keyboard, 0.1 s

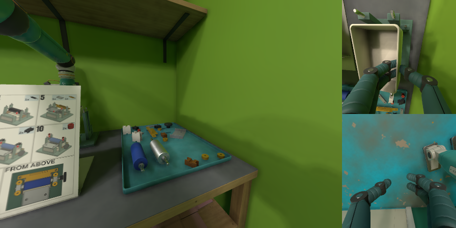R 99 700 -466, 0 100 0, -41 0 91, 33, tips 0 -26 146, 12 24 147, -12 24 147. L -497 85 565, 0 100 -3, -42 3 91, 0, tips 0 7 144, 12 -6 146, -12 -6 146. Base. Head 46 11. Camera 1047, 0 19 98, 100 0 0

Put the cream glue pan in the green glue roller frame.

L> f19
